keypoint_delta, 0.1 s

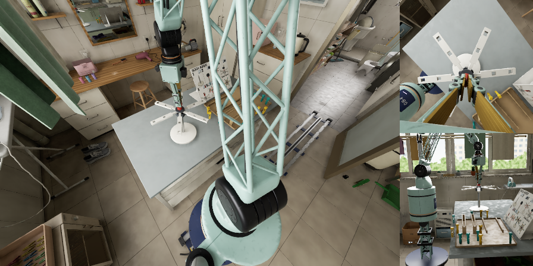R -124 509 620, 0 100 0, 18 0 98, 7. Base. Camera 1643, 0 79 61, 100 0 0

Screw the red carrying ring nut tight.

R500500500497500509507500491 B500500500
